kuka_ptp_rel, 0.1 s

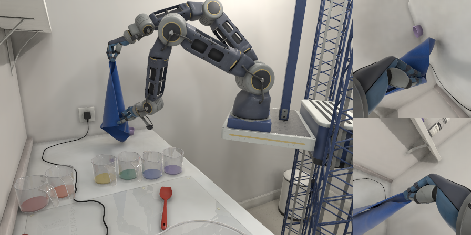R joints -5 36 32 78 120 -28 -128, 834 142 442, 25 7 -97, 93 25 26, 0, tips 11 37 105, 19 36 103, 2 45 107, -8 36 47. L joints 27 57 19 116 -29 -50 -82, 784 176 158, 79 35 -50, -40 92 0, 0, tips 13 -29 105, 22 -39 104, 7 -41 106, -9 -34 53. Torso joints 753. Camera 189 1112 494, 31 -91 -28, -95 -32 2

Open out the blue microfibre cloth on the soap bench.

L: SET_ring({ring_x 0.0, ring_y 0.0, ring_z -1.3})
